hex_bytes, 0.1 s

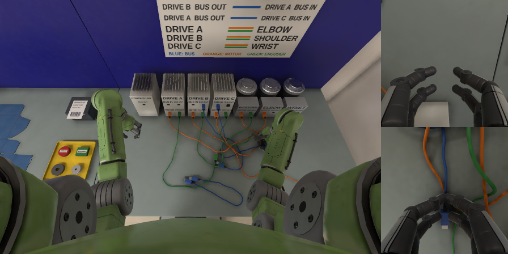R 369 786 314, 2 100 1, -25 0 97, 0, tips 19 -2 145, 18 5 146, -18 13 145, -18 -13 145. L -278 699 341, 0 100 2, -100 0 4, 28, tips 19 22 147, 18 -22 146, -18 -23 147, -18 23 147. Base. Head 0 62. Camera 1645, 0 88 47, 100 0 0

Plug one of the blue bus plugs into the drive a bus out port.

800800800800800800FF0800800800800800800800800800800800800800800800800800800C50800800800800800800800800800800800800800800800800800
